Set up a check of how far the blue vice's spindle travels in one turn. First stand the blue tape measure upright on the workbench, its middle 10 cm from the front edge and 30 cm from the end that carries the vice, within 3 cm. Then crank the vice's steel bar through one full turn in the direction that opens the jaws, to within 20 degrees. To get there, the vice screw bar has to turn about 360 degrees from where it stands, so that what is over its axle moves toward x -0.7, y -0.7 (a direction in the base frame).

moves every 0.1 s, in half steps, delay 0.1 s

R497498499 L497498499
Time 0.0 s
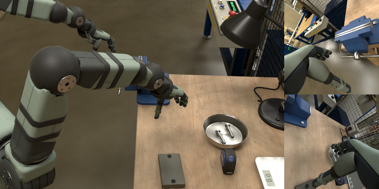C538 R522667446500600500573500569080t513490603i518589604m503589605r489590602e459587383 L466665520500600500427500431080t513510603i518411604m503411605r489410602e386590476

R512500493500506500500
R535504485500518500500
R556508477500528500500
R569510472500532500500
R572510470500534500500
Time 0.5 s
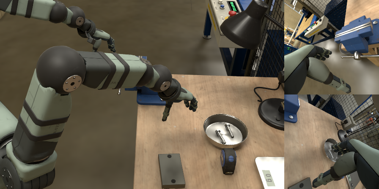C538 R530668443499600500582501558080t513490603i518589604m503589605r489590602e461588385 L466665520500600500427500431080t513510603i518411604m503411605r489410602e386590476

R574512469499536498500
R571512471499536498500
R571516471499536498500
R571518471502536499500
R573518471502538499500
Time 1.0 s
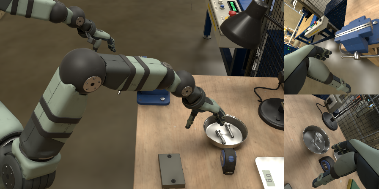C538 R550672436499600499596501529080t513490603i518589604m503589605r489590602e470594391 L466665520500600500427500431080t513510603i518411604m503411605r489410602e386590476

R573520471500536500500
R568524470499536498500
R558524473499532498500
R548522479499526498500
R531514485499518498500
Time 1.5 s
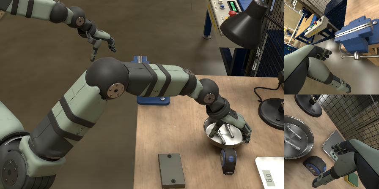C538 R568678429499600500600501498080t513490603i518589604m503589605r489590602e481603398 L466665520500600500427500431080t513510603i518411604m503411605r489410602e386590476

R511506494
hold
R496496500
hold
R496512500t500503501i500497501m500496500r500496500
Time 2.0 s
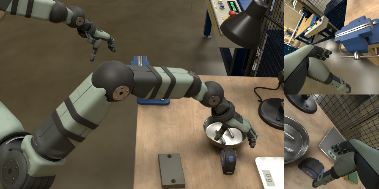C538 R571679427500600500600500493080t513490603i518589604m503589605r489590602e484607401 L466665520500600500427500431080t513510603i518411604m503411605r489410602e386590476

R491536500t500507501i500493501m500493500r500493500
R488560500500498500500t500510501i500490501m500490500r500490500
R488572500500496500500t500511500i500489500m500489500r500489500
R490568499t500511500i500490500m500489500r500489500
R495550498502498499500t500511500i500489500m500488500r500489500
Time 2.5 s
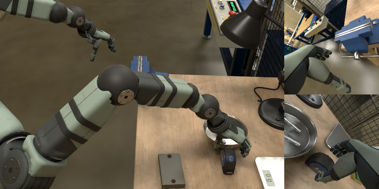C538 R569692427500600499600500494064t513501605i518577605m503578605r490578602e486610401 L466665520500600500427500431080t513510603i518411604m503411605r489410602e386590476

R496530497t500511500i500489500m500488500r500489500
Rt500512500i500489500m500488500r500489500
Rt500511500i500489500m500489500r500488500
Rt500510500i500489500m500489500r500489500
Rt500509500i500494500m500501500r500495500
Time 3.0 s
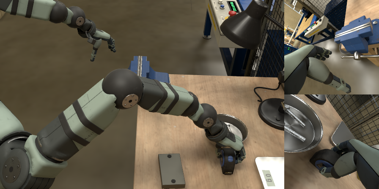C538 R569698427500600500600500495031t513517605i518561606m503561606r490561602e489613401 L466665520500600500427500431080t513510603i518411604m503411605r489410602e386590476

Rt500500499i500498500m500500499r500499500
Rt500508498i500496499m500498499r500498499
Rt501516495i500491497m500494498r500497499
Rt501520494i500488496m500494498
hold
Rt501520495i499488497m500494499
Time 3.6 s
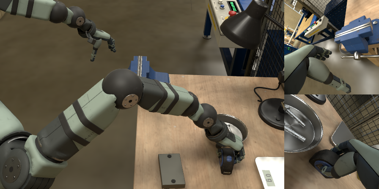C538 R569698427500600500600500495027t513519604i518558605m503559605r489558602e489613401 L466665520500600500427500431080t513510603i518411604m503411605r489410602e386590476

hold
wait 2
R496496500
R494494501
hold
hold
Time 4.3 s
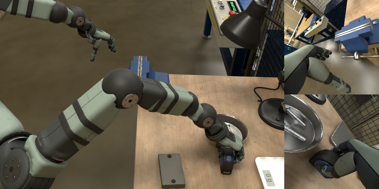C538 R569698427500600500600500495027t513519604i517558605m503558605r489558602e488612401 L466665520500600500427500431080t513510603i518411604m503411605r489410602e386590476

hold
R496470497
R494444501500498500500
R479422516500494500500
R462418534500490500500
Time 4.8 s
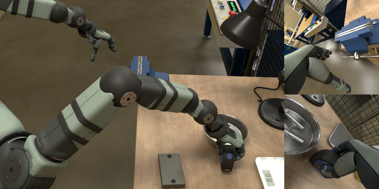C538 R569693427500600500600500495027t513519604i517558605m503558605r489558602e487610400 L466665520500600500427500431080t513510603i518411604m503411605r489410602e386590476

R444432556500488500500
R434458570498486501500
R428480578498484501500
R427490579500484500500
R426492577500484500500
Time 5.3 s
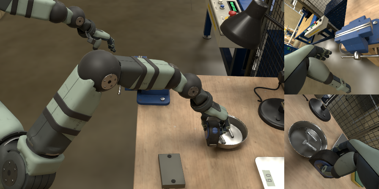C538 R555680442500600500600500507027t513519604i517558605m503558605r489558602e476601404 L466665520500600500427500431080t513510603i518411604m503411605r489410602e386590476

R423496576500484500500t500519495m501493498
R423498581500484500500
R425500584500484500500
R428510580500486500500
R429524575500486500500
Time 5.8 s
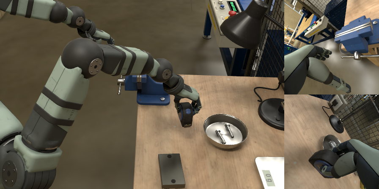C538 R536680462500600499598500521027t513519604i517558605m504558605r489558602e466599412 L466665520500600500427500431080t513510603i518411604m503411605r489410602e386590476

R439544563501490502500
R452560549
R472564529
R488556511
R497538499502500499500
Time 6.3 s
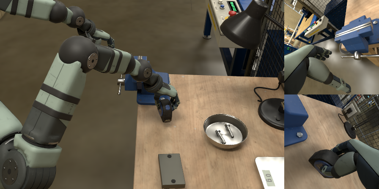C538 R522692477499600499596501528027t513519604i517558605m504558605r489558602e463605422 L466665520500600500427500431080t513510603i518411604m503411605r489410602e386590476

R498522496
R498508496
hold
hold
hold
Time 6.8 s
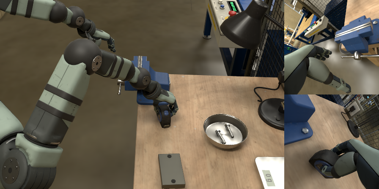C538 R522698478500600500596500528027t513519604i517558605m504558605r489558602e464607424 L466665520500600500427500431080t513510603i518411604m503411605r489410602e386590476

R499502498t499515496i500491498m500495498 L490512494501508497500
R499504498t500505499i500497499m500498499r500499500 L479524491503518494500
Rt500499500i500501500m500501500r500501500 L472532490504524491500
L470534491502524492500
Ri500501500m500501500r500502500 L469536489502524492500
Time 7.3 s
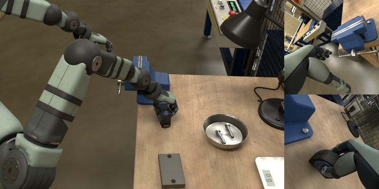C538 R522698478500600500596500528028t513517604i517558605m504558605r489558602e464607424 L463669519504600502420504439080t513510603i518411604m503411605r489410602e382590479

R499496498t500499500i500501500m500501500 L471538488504526491500
R499470498t500497500i500503500m500504500r500503500 L471536488503526489500
R498440496t500494500i500507500m500507500r500507500 L470536487501526490500
R496416493t500491500i500510500m500510500r500510500 L469536489502524492500
R494402485t500490500i500511500m500511500r500512500 L472538490504524491500
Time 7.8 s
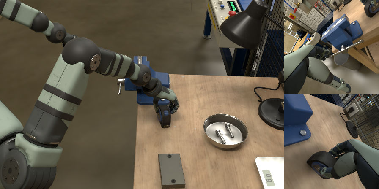C538 R522693478500600500596500528036t513514605i517562606m504563605r489562602e463605422 L456679516512599502409512459080t513510603i518411604m503411605r489410602e373591487

R487404464t500490500i500511500m500511500r500512500 L475540491504526491500
R477416442t500489500i500511500m500511500r500512500 L476540490502526492500
R467436422t500489500i500511500m500511500r500511500 L478542489502526492500
R460452410t500489499i500509500m500511500r500509500 L483540489504526491500
R457468405t500491499i500509499m500510500r500510500 L490542490504526491500
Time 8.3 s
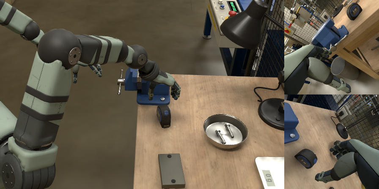C538 R518671467500600500596500528068t513498605i517580606m504579605r489580602e454592408 L450690514520598502404520481080t513510603i518411604m503411605r489410602e367598500

R461480407m500507500e484472413 L499542489504524491500
R468488424i500503499e537490400 L507536492502522492500
R477492444498500501500e566506407 L514526492502518495500
R489496467e549510448 L512514493501510497500
Re519504485
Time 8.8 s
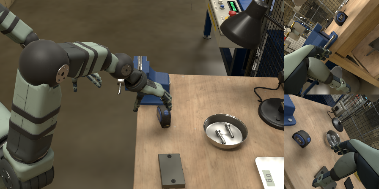C538 R509666447500600500596500528080t513490603i517588605m503589606r489590602e456586383 L450699512527596499404527502080t513510603i518411604m503411605r489410602e367608511

hold
hold
hold
hold
R503500496 L500498496
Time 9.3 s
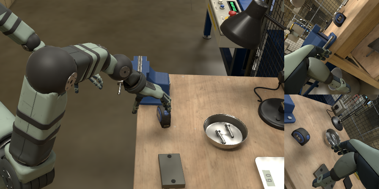C538 R508666445500600500596500528080t513490603i517588605m503589606r489590602e458587381 L451700512528596499404528503080t513510603i518411604m503411605r489410602e368608511

R503502496
L498498496
hold
hold
Lt506499500i500496498m500502500r500502500
Lt518488500i501492496m500514500r500509501
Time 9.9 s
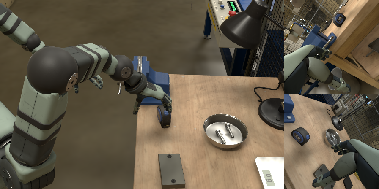C538 R509666445500600500596500528080t513490603i517588605m503589606r489590602e458587381 L451700511528596499404528503080t513510603i518411604m503411605r489410602e368608511

Lt518480501i502494497m500516501r499516503
Lt513466501i502494497m499512502r497516502
Lt506465497i502494497m499515498r497516501
Lt502463491i501494497m500515498r499516499
Lt500464485i501494497m501515497r501515498
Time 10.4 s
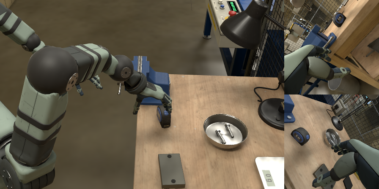C538 R509666445500600500596500528080t513490603i517588605m503589606r489590602e458587381 L451700511528596499404528503050t532480605i519407603m503427606r487428604e368608511

Lt498468480i501494497m501514496r502515497
Lt497473477i501494497m501514495r502514496
Lt497482481i501494497m501513494r502514495
Li500494496m500513493r502513494
Li500494496m500512492r502513493
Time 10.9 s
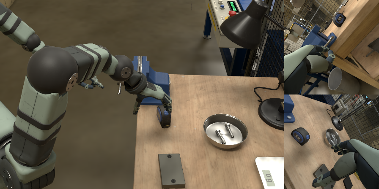C538 R509666445500600500596500528080t513490603i517588605m503589606r489590602e458587381 L451700511528596499404528503000t530435579i521400599m504451600r489451600e368608511

Li500494496m500511491r502512492
Lt501500499m501510491r501511491
Lt503500499i501494496m500509490r502510491
L506498499t504499499i501495496m500508490r502509490
L531498499t504500498i501495495m500507489r501509490
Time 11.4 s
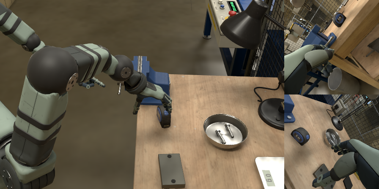C538 R509666445500600500596500528080t513490603i517588605m503589606r489590602e458587381 L451700511528596499404528503000t530430573i521393595m504467587r492469588e368608511

L554500498t497501501i500495495m500506489r501508489
L563502495i500495495m500505489r500506489
L557504492i500495495m500503491r500504491
L533510489i501495495m500500493r500501493
L512522489i501495495m500499495r500500495
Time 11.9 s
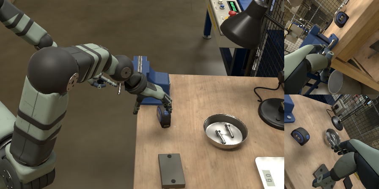C538 R509666445500600500596500528080t513490603i517588605m503589606r489590602e458587381 L463701511527596499404527503000t529430573i521389591m504476570r493480572e379610510

L502536492i501495495m500498496r500499495
L499546494i501495495m500498496r500499496
L499554503i501495495m500498496r500499496
L499556514i502496494m500498496r500498496
L499552523i502496494m500498496r500498496
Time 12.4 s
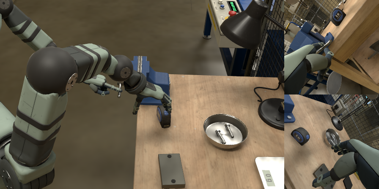C538 R509666445500600500596500528080t513490603i517588605m503589606r489590602e458587381 L465709510529596499404529503000t529431573i522380582m504474563r493479564e384616513

L498544533i500496494m500497497r500498496
L496536543501500502500i496502501m500497497r500498496
L498526551i491507509m500497497r500498496
L498514558i487509512m500497497r500498496
L496504564i488506509m500497497r500498496
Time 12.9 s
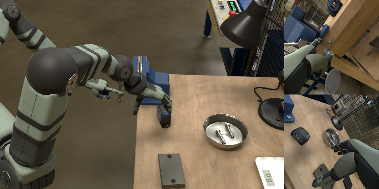C538 R509666445500600500596500528080t513490603i517588605m503589606r489590602e458587381 L465719517529596499404529505000t529431573i529376575m504470557r493476558e387625518

L497494565i488505507r499497497
L497484561i488505506r499497497
L497472554i488503504m500499499r499497497
L499460544i489498497r500497497
L499452532i493494492r500497497
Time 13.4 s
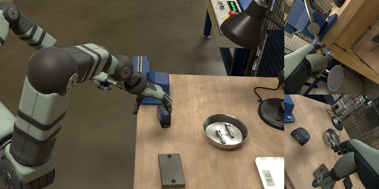C538 R509666445500600500596500528080t513490603i517588605m503589606r489590602e458587381 L465717531528596499404528505000t529431573i520386589m504467554r492472552e384627519

L499446523i496495495r500497498
L500442512i502495495
L499440503i508495495
L499440489i512496495
L498442476i512496495
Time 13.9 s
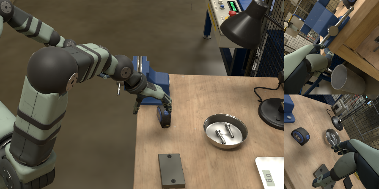C538 R509666445500600500596500528080t513490603i517588605m503589606r489590602e458587381 L465706536527596499404527504000t529431573i518387589m504466554r492468549e380620517

L500446463i512497495
L500454454i510495493e484470484
R500498496 L502464444i507492492
L500474438i505489489
L501486436i502489488
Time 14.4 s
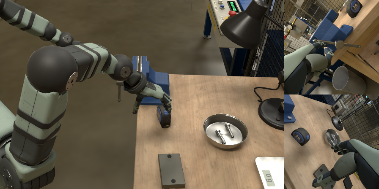C538 R509666445500600500596500528080t513490603i517588605m503589606r489590602e458587381 L464696529527596499404527502000t529431573i524388589m504466554r492468549e376612513

L500500436i500491490
L499510439i499496494
L497520445i500496494
R499500498 L495532453i503497495
L492540461i507502501
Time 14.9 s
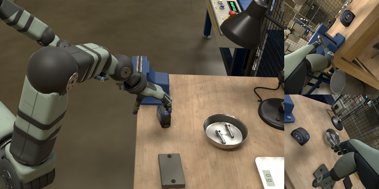C538 R509666445500600500596500528080t513490603i517588605m503589606r489590602e458587381 L464696515528596499404528502000t529431573i519376577m504466554r492468549e378608509

L494536472i510507508
L494530481i510511513
L495524487i510508510
L494518489i507507508
L494510494i502506507
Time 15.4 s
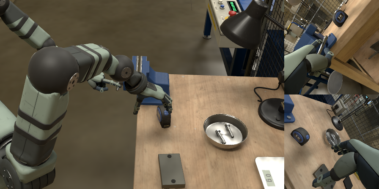C538 R509666445500600500596501528080t513490603i517588605m503589606r489590602e458587381 L464704510528596499404528502000t529431573i527378579m504466554r492468549e381612511

Li494506507
Li488505507
Li488504505
Li488503503
L496494502i490499497
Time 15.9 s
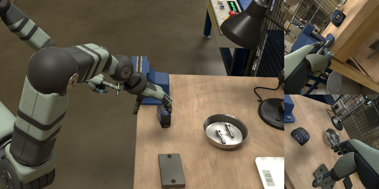C538 R509666445500600500596500528080t513490603i517588605m503589606r489590602e458587381 L463706509528596499404528503000t529431573i521381584m504466554r492468549e382613511

L497482506i495495494
L486472508i503495495
L465472510i509495495
L438480511i508497497
L420486512i505500500
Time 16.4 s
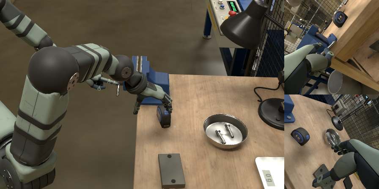C538 R509666445500600500596501528080t513490603i517588605m503589606r489590602e458587381 L460701511528596499404528503000t529431573i518379581m504466554r492468549e377610511

L415492507
L420496503
L441498500i500501501
L472498499
hold
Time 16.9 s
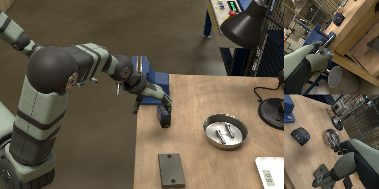C538 R509666445500600500596500528080t513490603i517588605m503589606r489590602e458587381 L440700513528596499404528503000t529431573i522379581m504466554r492468549e359608511

L501500497
hold
hold
hold
hold
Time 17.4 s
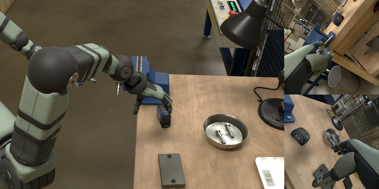C538 R509666445500600500596500528080t513490603i517588605m503589606r489590602e458587381 L440700513528596499404528503000t529431573i522380581m504466554r492468549e358607511

hold
hold
hold
hold
hold
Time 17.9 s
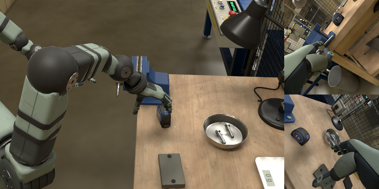C538 R509666445500600500596500528080t513490603i517588605m503589606r489590602e458587381 L440700513528596499404528503000t529431573i522380581m504466554r492468549e358607511

hold
hold
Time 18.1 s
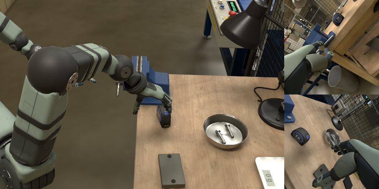C538 R509666445500600500596500528080t513490603i517588605m503589606r489590602e458587381 L440700513528596499404528503000t529431573i522380581m504466554r492468549e358607511

hold
hold
hold
hold
hold
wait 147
done
